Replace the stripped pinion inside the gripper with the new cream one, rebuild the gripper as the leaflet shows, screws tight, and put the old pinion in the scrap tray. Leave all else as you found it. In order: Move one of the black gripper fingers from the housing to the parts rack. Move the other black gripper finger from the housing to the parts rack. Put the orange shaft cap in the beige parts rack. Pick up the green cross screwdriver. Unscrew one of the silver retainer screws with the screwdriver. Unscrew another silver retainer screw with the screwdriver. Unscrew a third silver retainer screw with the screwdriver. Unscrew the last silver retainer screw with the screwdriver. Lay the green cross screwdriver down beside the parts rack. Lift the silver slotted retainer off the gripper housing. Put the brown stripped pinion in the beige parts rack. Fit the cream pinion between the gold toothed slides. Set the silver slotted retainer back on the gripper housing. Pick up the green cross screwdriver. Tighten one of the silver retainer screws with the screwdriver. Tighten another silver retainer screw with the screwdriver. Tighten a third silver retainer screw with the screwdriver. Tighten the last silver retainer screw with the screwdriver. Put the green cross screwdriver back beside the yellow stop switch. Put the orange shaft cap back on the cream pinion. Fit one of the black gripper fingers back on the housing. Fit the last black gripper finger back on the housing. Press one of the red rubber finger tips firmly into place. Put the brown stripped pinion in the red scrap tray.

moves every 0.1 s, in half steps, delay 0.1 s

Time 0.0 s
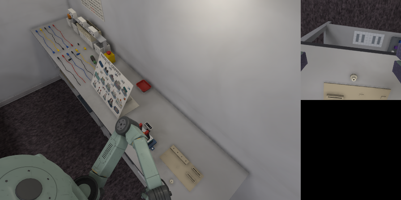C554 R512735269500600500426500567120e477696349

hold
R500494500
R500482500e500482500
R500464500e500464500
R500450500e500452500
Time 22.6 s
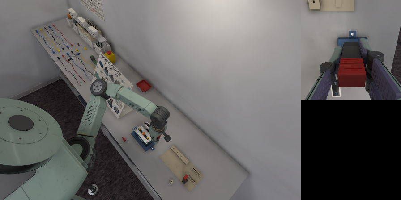C554 R517729348499600500424500436021e443682398

R576500419
R571502426e595516458
R565504431e588528460
R560510438e578524458
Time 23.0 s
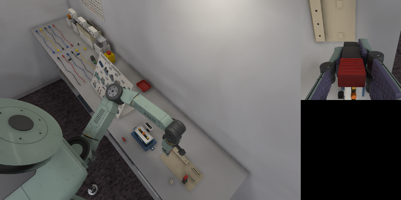C554 R532730331499600500424500435021e464681388

R558520441e566510454
R550534448
R539548459
R526564474498498499500
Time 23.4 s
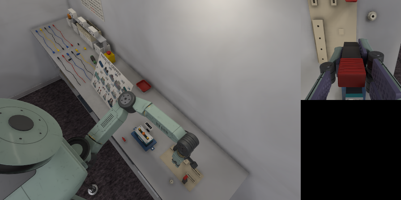C554 R544734318499600500424500435021e479685379

R516576485
R508586493
R502594497
R500586500
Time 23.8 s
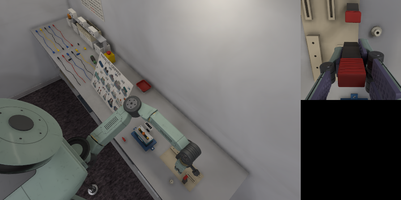C554 R548749314499600500424499435021e484692377

R499572502
R499552502
R500534500
R500516500
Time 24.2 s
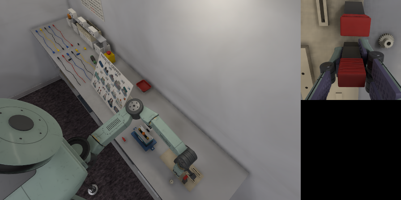C554 R548765314500600500424499435021e485699378

hold
hold
R500502500500500500512
hold
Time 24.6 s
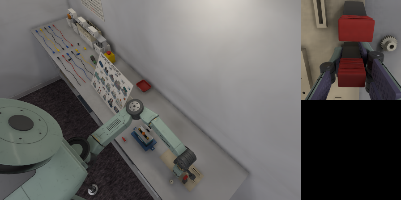C554 R548766314500600500424500435021e485700378

hold
hold
hold
hold
